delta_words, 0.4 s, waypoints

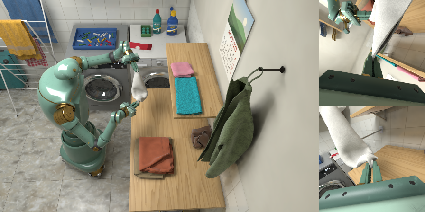R -115 1364 1055, 59 24 77, 79 0 -61, 8. L -120 1187 1211, 45 32 -84, 83 21 52, 3. Base. Camera 2450, 3 80 60, 100 -3 0

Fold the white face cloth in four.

R left 2 down 7 away 1 tipaway 0 open 27 L left 2 up 2 tipaway 3 cw 2 tipright 2 close 2 B499500500
